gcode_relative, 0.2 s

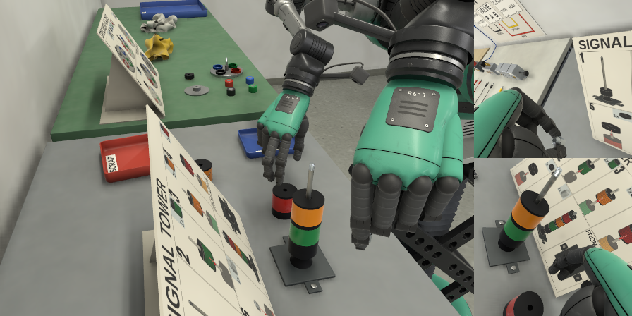R 429 160 116, 0 0 -100, 67 74 0, 76, tips 15 1 124, 24 92 126, 6 92 125, -10 40 66, -21 39 60. L 457 512 272, 1 0 -100, -56 -83 -1, 1, tips 15 -35 124, 17 -58 125, 6 -45 63, -10 -43 56, -22 -42 51. Base. Camera 614 761 518, -12 -84 -53, -99 15 -1

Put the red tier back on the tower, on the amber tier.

T1 G91 G1 X0.5 Y-0.9 Z-8.5 A0.0 B0.0 C0.0 S68.0
T1 M100 (thumb) -0.1 4.9 0.0
T1 M100 (index) 0.0 -6.2 -1.0
T1 M100 (middle) 0.0 -5.2 0.0
T2 G91 G1 X0.0 Y0.0 Z0.0 A0.0 B0.0 C0.0 S0.0
